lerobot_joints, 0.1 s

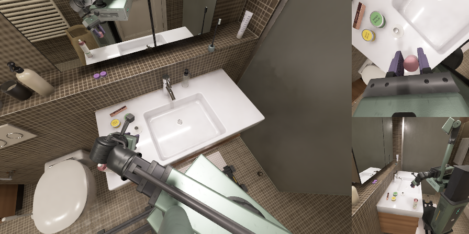R joints -106 21 33 -30 -83 -102, 5 483 973, 44 25 -86, 50 -87 0, 33. Torso joints 661. Base. Camera 2 214 1522, 34 32 -88, 69 -73 0
{"j1.pos": -106.0, "j2.pos": 20.8, "j3.pos": 33.4, "j4.pos": -29.9, "j5.pos": -83.0, "j6.pos": -102.2, "grip.pos": 35, "t1.pos": 660.6, "forward.pos": 0.0, "left.pos": 0.0, "turn_left.pos": 0.0}

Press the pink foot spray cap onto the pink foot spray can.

{"j1.pos": -106.9, "j2.pos": 19.3, "j3.pos": 31.9, "j4.pos": -29.1, "j5.pos": -81.6, "j6.pos": -105.1, "grip.pos": 0, "t1.pos": 660.5, "forward.pos": -0.1, "left.pos": 0.0, "turn_left.pos": 0.0}
